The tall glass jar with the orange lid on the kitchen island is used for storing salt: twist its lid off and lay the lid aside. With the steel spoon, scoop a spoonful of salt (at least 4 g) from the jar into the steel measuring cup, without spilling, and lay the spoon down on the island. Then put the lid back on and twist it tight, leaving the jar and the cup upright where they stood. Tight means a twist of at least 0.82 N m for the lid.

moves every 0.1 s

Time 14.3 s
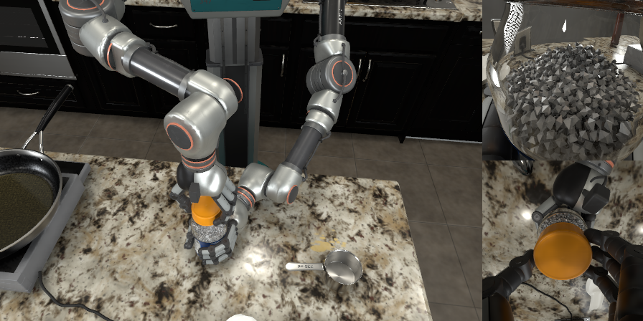C546 R482649357498600500598501481058t500463644i523533646m500538647r477526646e425577421 L476673349442511419419499558024t500528643i523485644m500486644r477481644e560630451

R499498501501446501500
R498498500500447501500
R498498500500447501500
R498498500500446501500e502496499
R498498500500446501500
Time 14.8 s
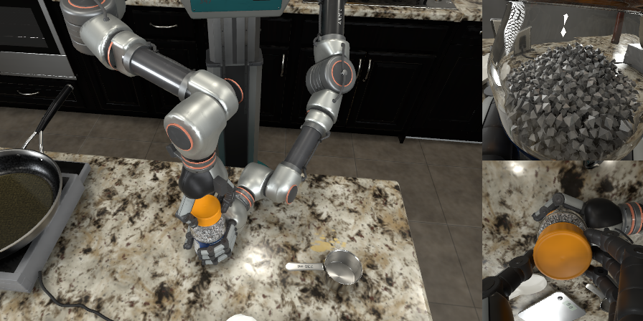C546 R481648357500600498560502580058t500462644i523533646m500538647r477526646e426577421 L476673349442511419419500558024t500528643i523485644m500486645r477481644e559630451

R498498499500447501500
R498498499500447501500
R498498499500447500500e501497499
R499498499499447500500
R499497499499446500500
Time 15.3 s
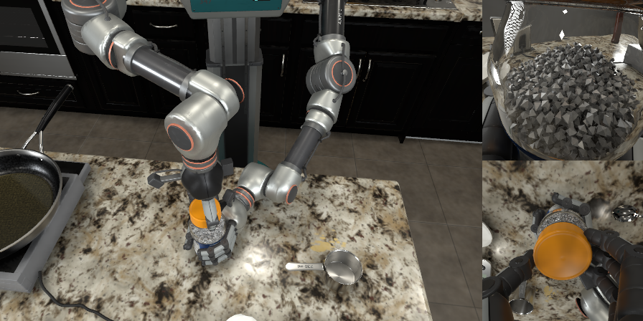C546 R481648356501600499474502597058t500462644i523533646m500538647r477526646e427576421 L476673349442512419419499558024t500528643i523485644m500486645r477482644e559630450

R499497499499450500500
R499496499499469501500e501496499
R499495499499489501500e499494500
R499496499 Lt500472489i500509497m500515495r500512497
R499496499
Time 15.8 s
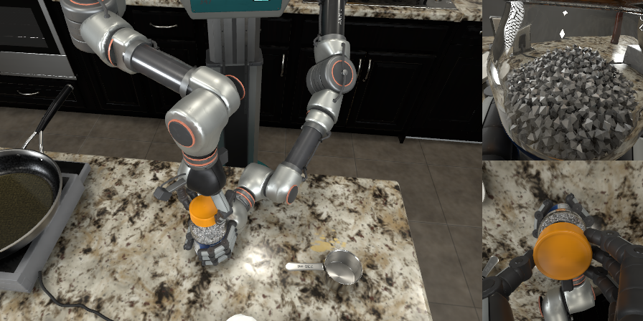C546 R481647356501600499432502573058t500462644i523533646m500538647r477526646e427576421 L476673348442512420419498558024t500528643i523486643m500486644r477482644e560629450

hold
hold
hold
hold
hold
hold
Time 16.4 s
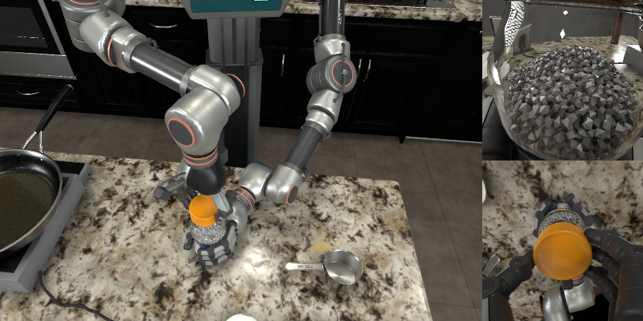C546 R481646356501600499432502573058t500462644i523533646m500538647r477526646e427575421 L476673348442512420419498558024t500528643i523486643m500486644r477482644e560629450

R499499499
R499495499
R498490499
R495485500500502500500
R490482503500506500500
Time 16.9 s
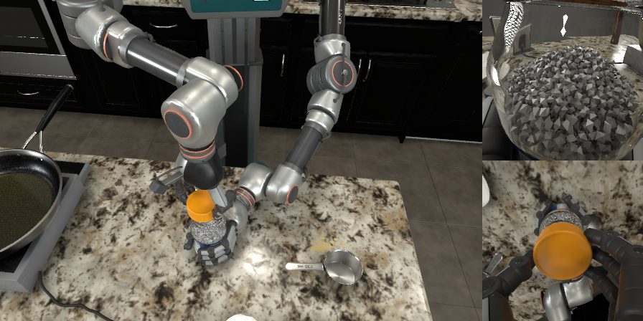C546 R480642356501600498433502574058t500462644i523533646m500538647r477526646e425573421 L476673349442512420419498558024t500528643i523487643m500486644r477482644e560629450

R478487510500513500500
R464494517500520500500e453492507
R455499520501524500500
R453503521501527499500
R456511521501528500500 L500497500
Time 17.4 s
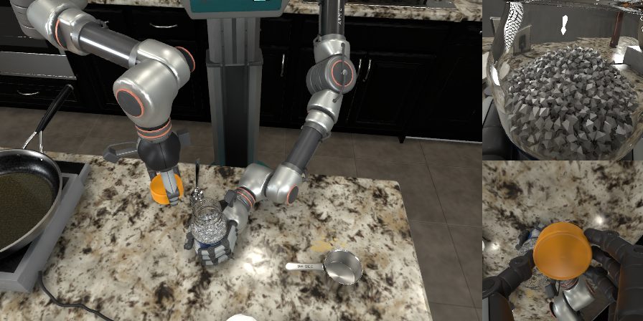C546 R459640366501600497470503595058t500462644i523533646m500538647r477526646e402570425 L476673349442511420419498559024t500528643i523487643m500486644r477482644e560630450

R460518519501528500500 L500494500
R466526517501528500500 L501486501
R471532515501528500500e475513513 L501477501
R477540512500528500500e483516510 L502472502e516501503
R482546510500527500500e489521509 L503468503e516501504
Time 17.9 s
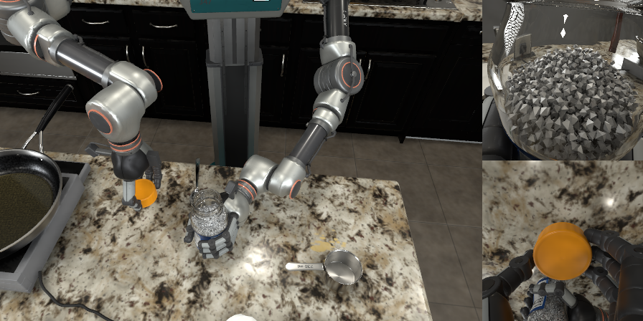C546 R443658374500600498523502597058t500462644i523533646m500538647r477526646e385577433 L477664349442511419419498558024t500528643i523487643m500487644r477482644e565631452

R484549509500526500500e492524508 L504469504501502500500
R486548508500525500500e495524507 L506474506501504500500
R490541506500521500500 L510482510500508500500
R494533504500515500500 L513490513500511500500
R498524503499507500500 L514496512501510499500
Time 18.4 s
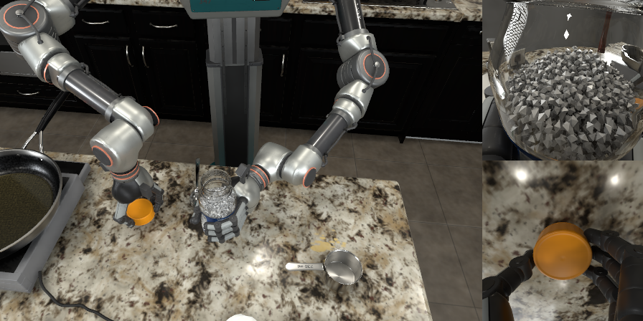C546 R437679377499600499556501583058t500462644i523533646m500538647r477526646e384589436 L481655354434510426425498566023t500528643i523487643m500487644r477482644e579625449

R500516502499502500500 L511498508501508499500
R500509501 L505499505
R500505500500500500500 L501498501501502499500
hold
L500498500
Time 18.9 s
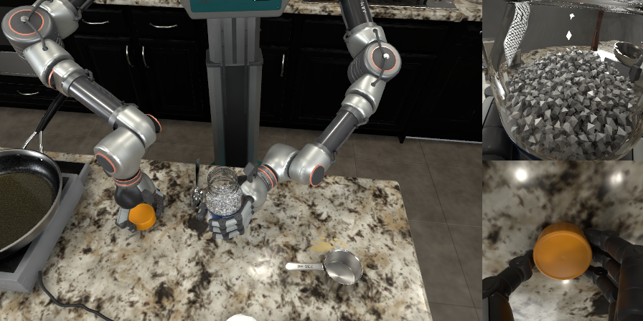C546 R437684377499600499558501582058t500462644i523533646m500538647r477526646e385592436 L484655356429510431430498572023t500528643i523487643m500487644r477482644e584618446

hold
hold
hold
hold
Rt500527493i500486498m500477495r500495499 L500498501
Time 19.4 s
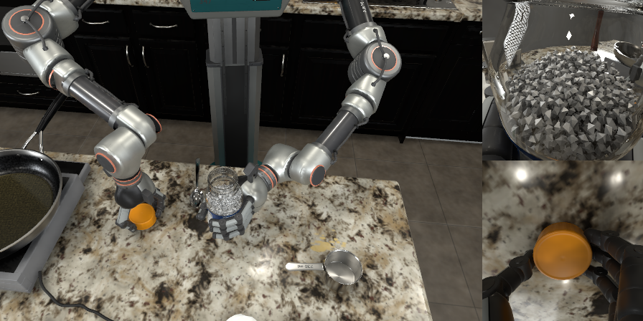C546 R437684377499600499558502582058t500462644i523533646m500538647r477526646e385592436 L484655356429510431430498572023t500528643i523487643m500487644r477482644e584618445

Rt500521497i500492500m500484498r500504502
Rt500500505i500519504m500502503r500528504
Rt500477505i500549496m500521503r500559494
Rt500464501i500560486m500528500r500568483
Rm500530497
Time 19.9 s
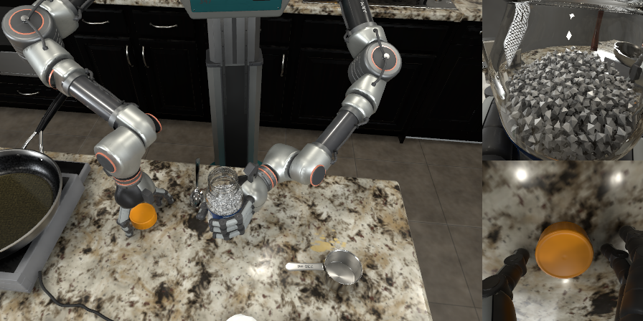C546 R438684377499600499558502582100t500442650i523581643m500560650r477585641e385592436 L484655356429510431430498572023t500528643i523487643m500487644r477482644e584618446

Rt500478496i500523488r500525485
Rt500487496i500512492r500511492
Ri500508494
Rt500494498i500507494
Rt500497499
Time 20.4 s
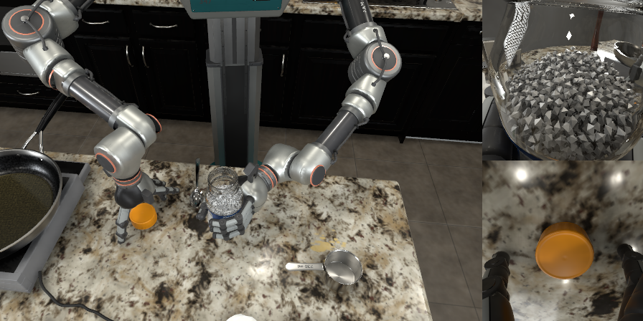C546 R437684377499600499558502582126t500424645i523601630m500573647r477603629e385592436 L484655356429510431430498572023t500528643i523487643m500487644r477482644e584618445

R499497501t500499500
R499494502i500501499
R500487501t500501500
R500479500m500499500
R503475504500502500500t500507500m500494500
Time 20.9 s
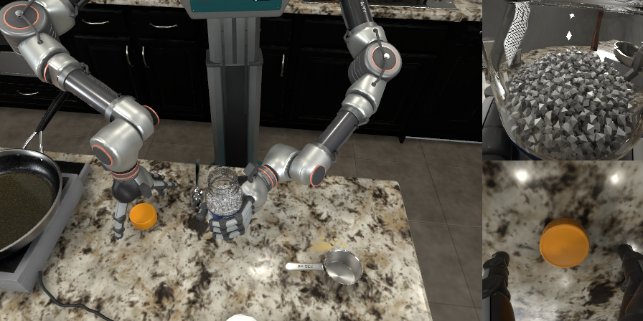C546 R437677377499600499558502581126t500425645i523602629m500573647r477603629e383590437 L484655356428510431430498572023t500528643i523487643m500487644r477482644e584618445

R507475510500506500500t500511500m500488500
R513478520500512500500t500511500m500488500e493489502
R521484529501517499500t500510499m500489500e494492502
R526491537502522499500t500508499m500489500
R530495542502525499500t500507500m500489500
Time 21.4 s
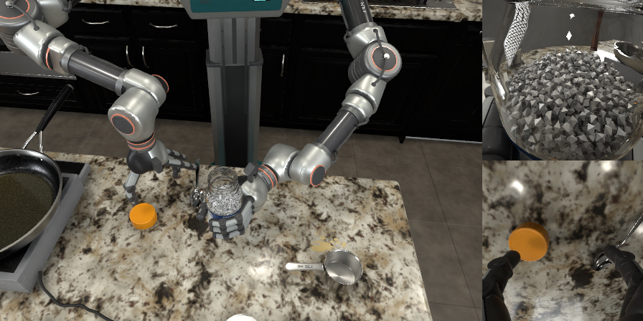C546 R448669392500600500580501560098t500439645i523602629m500555647r477603629e379586438 L484655356428510431430498572023t500528643i523487643m500487644r477482644e584618445

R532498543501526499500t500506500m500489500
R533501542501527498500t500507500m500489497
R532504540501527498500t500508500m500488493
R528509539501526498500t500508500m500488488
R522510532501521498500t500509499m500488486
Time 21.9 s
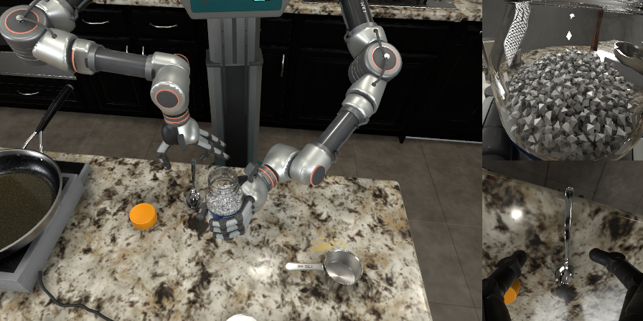C546 R465671414502600500599498515070t500448645i523602629m500536638r477603629e382593438 L484655356428510431430498572023t500528643i523487643m500487644r477482644e584618445

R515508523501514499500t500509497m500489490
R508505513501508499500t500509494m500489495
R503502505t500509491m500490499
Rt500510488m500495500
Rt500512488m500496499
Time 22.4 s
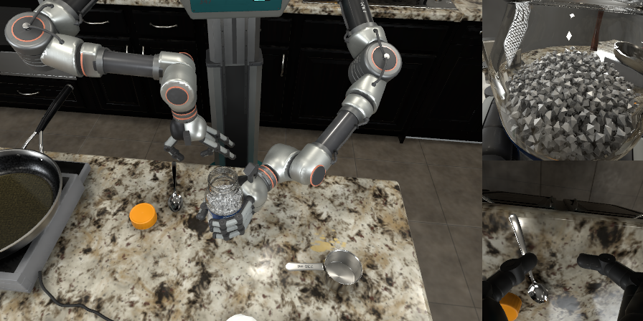C546 R469673418503600501600497505042t500463635i523602629m500523631r477603629e383597439 L484655356428510431430498572023t500528643i523487643m500487644r477482644e584618445

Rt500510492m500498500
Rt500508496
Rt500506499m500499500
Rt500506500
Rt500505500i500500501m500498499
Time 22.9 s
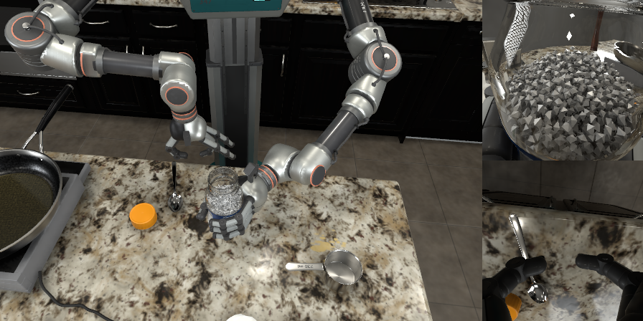C546 R469673418503600501600497505029t500474629i523602629m500521631r477603629e383597439 L484655356428510431430498572023t500528643i523487643m500487644r477482644e584618445

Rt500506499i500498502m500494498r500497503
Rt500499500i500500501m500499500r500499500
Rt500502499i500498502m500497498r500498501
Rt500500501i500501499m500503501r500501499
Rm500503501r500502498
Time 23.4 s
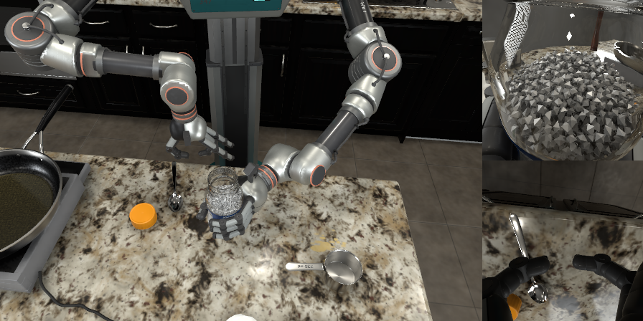C546 R469673418503600501600497505024t500477629i523601631m500519630r477598633e383597439 L484655356428510431430498572023t500528643i523487643m500487644r477482644e584618445

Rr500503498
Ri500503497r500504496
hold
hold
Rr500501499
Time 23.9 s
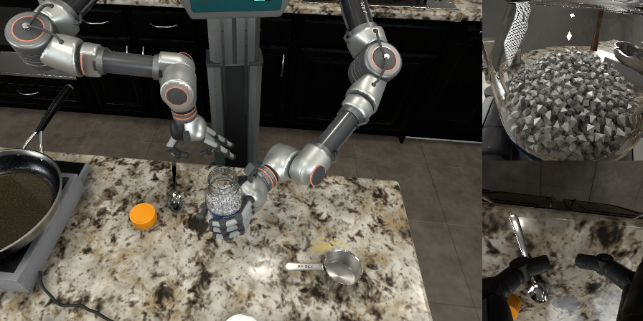C546 R469673418503600501600497505027t500477629i523600631m500521631r477602629e383597439 L484655356428510431430498572023t500528643i523487643m500487644r477482644e584618445

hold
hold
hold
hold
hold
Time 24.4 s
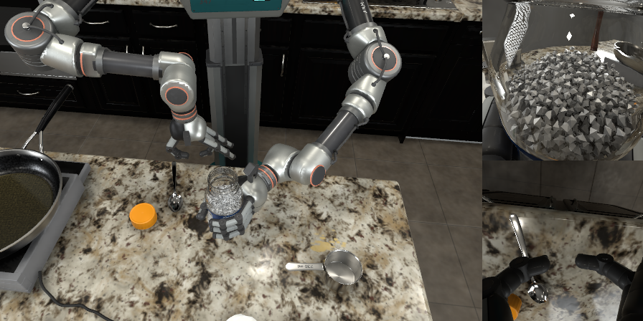C546 R469673418503600501600497505027t500477629i523600631m500521631r477602629e383597439 L484655356429510431430498572023t500528643i523487643m500487644r477482644e584618445

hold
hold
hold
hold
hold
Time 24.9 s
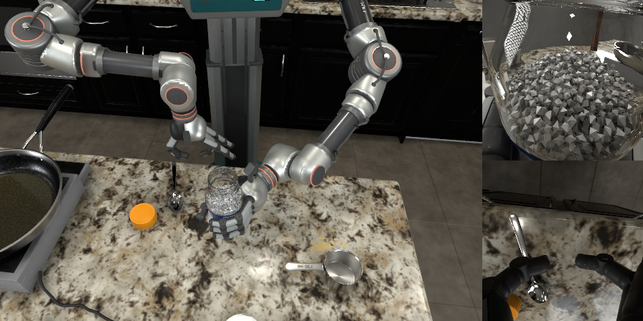C546 R469673418503600501600497505027t500477629i523600631m500521631r477602629e383597439 L484655356428510431430498572023t500528643i523487643m500487644r477482644e584618445

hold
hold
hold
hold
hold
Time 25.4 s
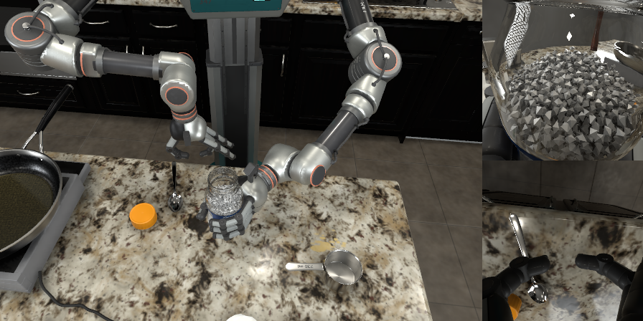C546 R469673418503600501600497505027t500477629i523600631m500521631r477602629e383597439 L484655356428510431430498572023t500528643i523487643m500487644r477482644e584618445

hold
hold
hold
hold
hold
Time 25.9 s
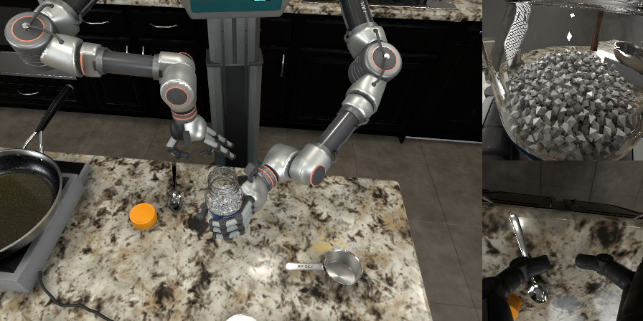C546 R469673418503600501600497505027t500477629i523600631m500521631r477602629e383597439 L484655356428510431430498572023t500528643i523487643m500487644r477482644e584618445

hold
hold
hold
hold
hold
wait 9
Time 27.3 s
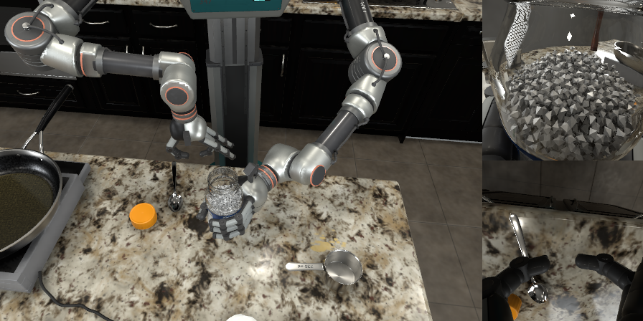C546 R469673418503600501600497505027t500477629i523600631m500521631r477602629e383597439 L484655356428510431430498572023t500528643i523487643m500487644r477482644e584618445

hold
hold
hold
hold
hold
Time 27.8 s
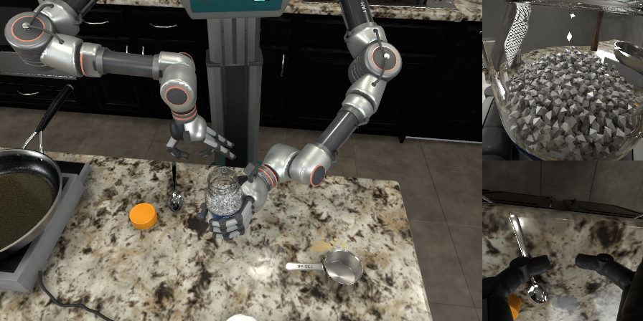C546 R469673418503600501600497505027t500477629i523600631m500521631r477602629e383597439 L484655356428510431430498572023t500528643i523487643m500487644r477482644e584618445

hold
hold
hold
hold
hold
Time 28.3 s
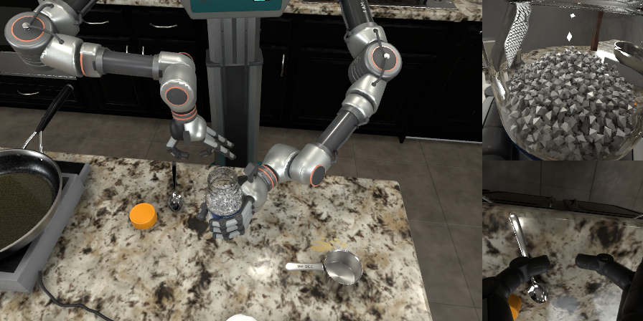C546 R469673418503600501600497505027t500477629i523600631m500521631r477602629e383597439 L484655356428510431430498572023t500528643i523487643m500487644r477482644e584618445

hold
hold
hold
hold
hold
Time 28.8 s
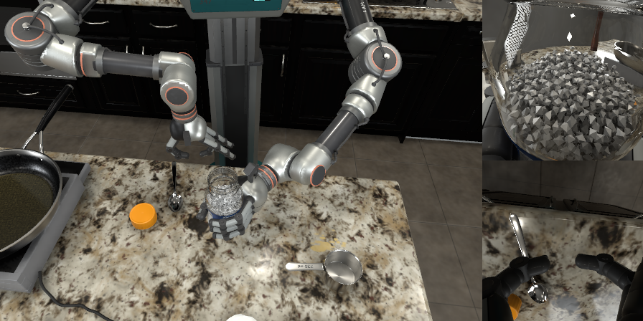C546 R469673418503600501600497505027t500477629i523600631m500521631r477602629e383597439 L484655356428510431430498572023t500528643i523487643m500487644r477482644e584618445

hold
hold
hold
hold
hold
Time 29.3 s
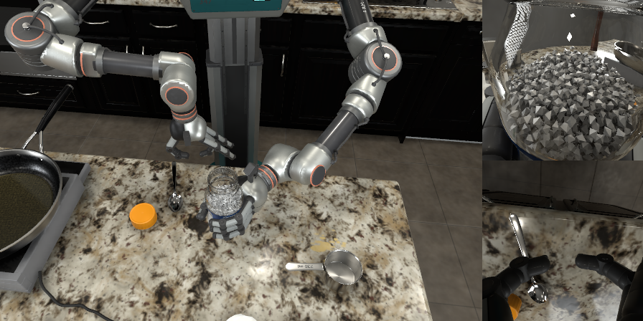C546 R469673418503600501600497505027t500477629i523600631m500521631r477602629e383597439 L484655356428510431430498572023t500528643i523487643m500487644r477482644e584618445

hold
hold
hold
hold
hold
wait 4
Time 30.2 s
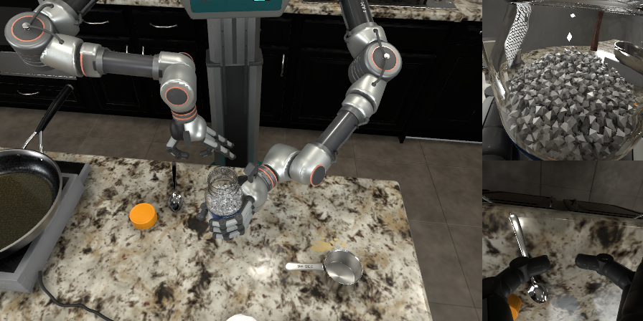C546 R469673418503600501600497505027t500477629i523600631m500521631r477602629e383597439 L484655356428510431430498572023t500528643i523487643m500487644r477482644e584618445

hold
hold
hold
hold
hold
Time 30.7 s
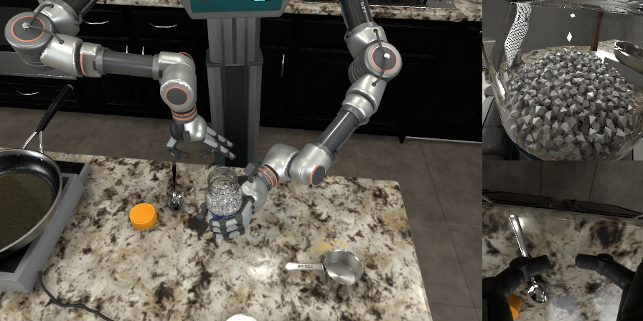C546 R469673418503600501600497505027t500477629i523600631m500521631r477602629e383597439 L484655356428510431430498572023t500528643i523487643m500487644r477482644e584618445

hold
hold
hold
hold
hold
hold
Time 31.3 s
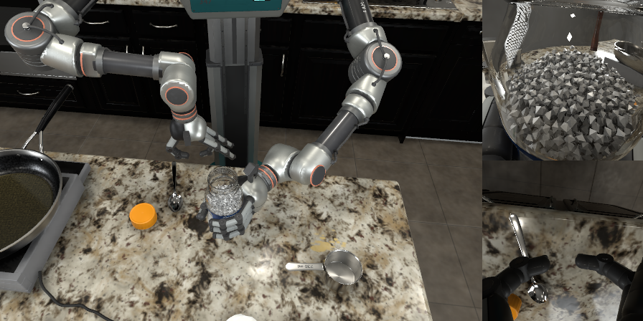C546 R469673418503600501600497505027t500477629i523600631m500521631r477602629e383597439 L484655356428510431430498572023t500528643i523487643m500487644r477482644e584618445

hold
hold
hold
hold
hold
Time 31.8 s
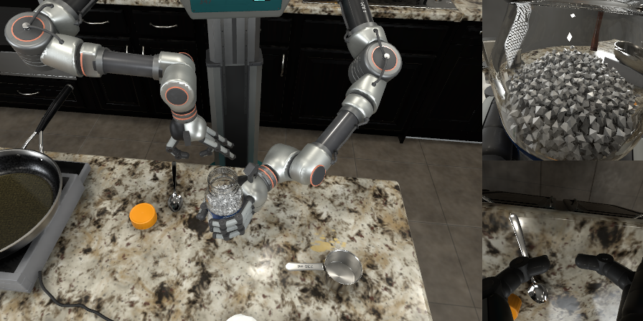C546 R469673418503600501600497505027t500477629i523600631m500521631r477602629e383597439 L484655356428510431430498572023t500528643i523487643m500487644r477482644e584618445

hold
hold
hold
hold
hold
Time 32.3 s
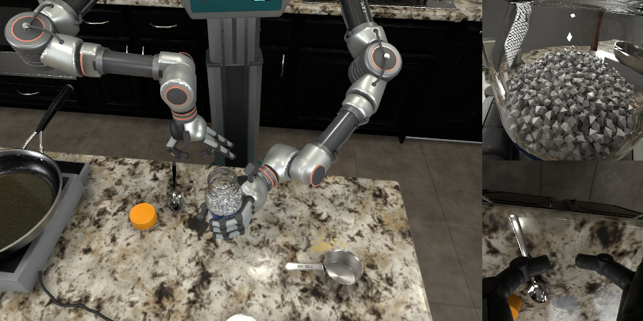C546 R469673418503600501600497505027t500477629i523600631m500521631r477602629e383597439 L484655356428511431430498572023t500528643i523487643m500487644r477482644e584618445

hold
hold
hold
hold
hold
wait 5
